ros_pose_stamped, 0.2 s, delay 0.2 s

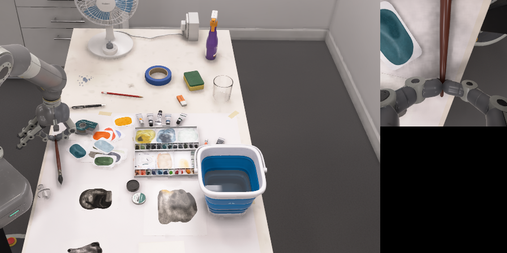R -51 395 820, -5 -7 -100, -53 -84 9, 0, tips 0 -14 159, 30 123 158, 0 9 161, -30 119 162. Camera 1116 -243 2091, -47 56 -69, 74 67 4
pose: {position: {x: -0.0510, y: 0.3945, z: 0.8203}, orientation: {x: 0.960, y: -0.278, z: -0.013, w: 0.042}}
gripper: {position: 0.0000}
thumb: {thumb_x: 0.0000, thumb_y: -0.0140, thumb_z: 0.1587}
index: {index_x: 0.0303, index_y: 0.1229, index_z: 0.1583}
middle: {middle_x: 0.0000, middle_y: 0.0086, middle_z: 0.1608}
ring: {ring_x: -0.0303, ring_y: 0.1185, ring_z: 0.1623}

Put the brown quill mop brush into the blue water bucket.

pose: {position: {x: -0.0519, y: 0.3958, z: 0.8728}, orientation: {x: 0.959, y: -0.279, z: -0.013, w: 0.042}}
thumb: {thumb_x: 0.0000, thumb_y: -0.0077, thumb_z: 0.1541}
index: {index_x: 0.0303, index_y: 0.1098, index_z: 0.1684}
middle: {middle_x: 0.0000, middle_y: -0.0032, middle_z: 0.1532}
ring: {ring_x: -0.0303, ring_y: 0.1098, ring_z: 0.1689}
